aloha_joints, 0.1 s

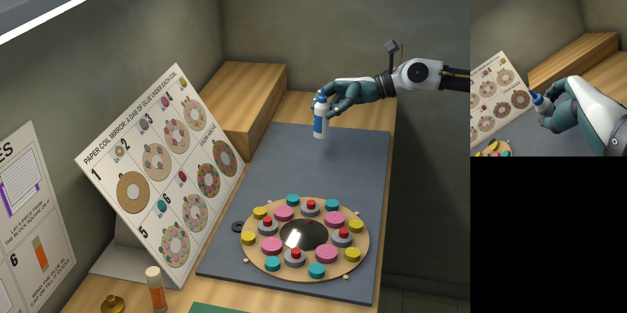R joints -3 24 100 51 -28 46, 524 -267 132, 51 76 -40, 83 -55 0, 30, tips 15 23 124, 24 67 125, 7 68 125, -10 42 56, -22 42 51. Torso joints 435. Base. Camera 284 789 684, 35 -77 -53, -93 -37 -7
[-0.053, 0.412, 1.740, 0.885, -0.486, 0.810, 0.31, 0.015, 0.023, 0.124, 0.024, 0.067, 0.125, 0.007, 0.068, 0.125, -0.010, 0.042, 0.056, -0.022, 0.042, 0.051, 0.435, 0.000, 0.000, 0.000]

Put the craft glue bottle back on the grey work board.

[0.005, 0.432, 1.672, 0.931, -0.494, 0.779, 0.15, 0.018, 0.043, 0.119, 0.023, 0.057, 0.122, 0.006, 0.057, 0.121, -0.011, 0.042, 0.057, -0.022, 0.042, 0.051, 0.435, 0.000, 0.000, -0.001]
